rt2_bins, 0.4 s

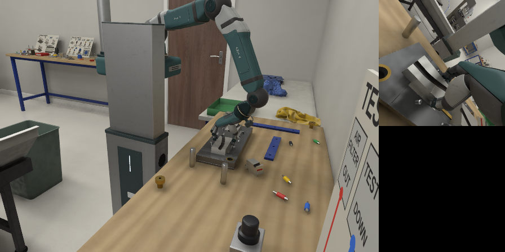R -37 -394 50, 22 1 -98, -4 100 0, 50, tips 15 14 124, 21 79 126, 4 80 125. Base. Camera -988 -669 490, 85 39 -36, 43 -90 4

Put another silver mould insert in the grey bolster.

0 128 128 128 128 128 128 67 127 110 130 128 143 129 128 141 129 128 128 128
